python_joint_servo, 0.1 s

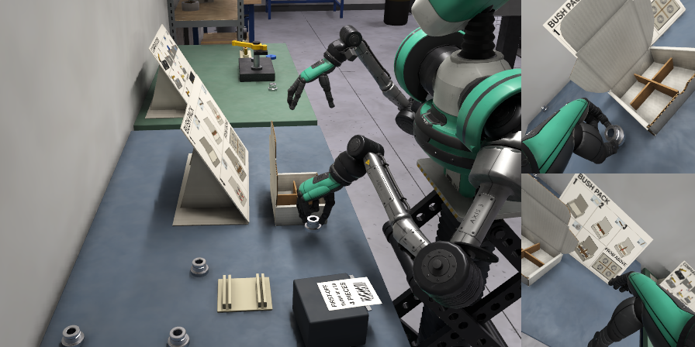R joints -13 35 52 143 61 -104 4, 306 -394 188, 0 0 -100, 100 0 0, 96, tips 15 -12 123, 21 106 124, 4 106 125, -13 107 122, -28 104 102. L joints 40 35 -64 133 17 -92 59, 361 17 55, 0 0 -100, -97 26 0, 12, tips 15 -28 124, 15 -66 125, 6 -44 63, -10 -42 57, -21 -41 51. Torso joints 288. Base. Camera 548 1037 717, -5 -88 -47, -100 6 -1
right.servo_j([-0.225, 0.609, 0.908, 2.503, 1.058, -1.812, 0.076])
right.gripper.move(0.096)
right.move_thumb(0.015, -0.012, 0.123)
right.move_index(0.021, 0.106, 0.124)
right.move_middle(0.004, 0.106, 0.125)
right.move_ring(-0.013, 0.107, 0.122)
right.move_little(-0.028, 0.104, 0.102)
left.servo_j([0.695, 0.611, -1.121, 2.329, 0.289, -1.604, 1.036])
left.gripper.move(0.012)
left.move_thumb(0.015, -0.028, 0.124)
left.move_index(0.015, -0.066, 0.125)
left.move_middle(0.006, -0.044, 0.063)
left.move_ring(-0.010, -0.042, 0.057)
left.move_little(-0.021, -0.041, 0.051)
torso.move(0.288)
base.move(0.000, 0.000, 0.000)

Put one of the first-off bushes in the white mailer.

left.servo_j([0.740, 0.581, -1.078, 2.359, 0.360, -1.670, 1.002])
left.gripper.move(0.000)
left.move_thumb(0.016, -0.045, 0.119)
left.move_index(0.018, -0.050, 0.121)
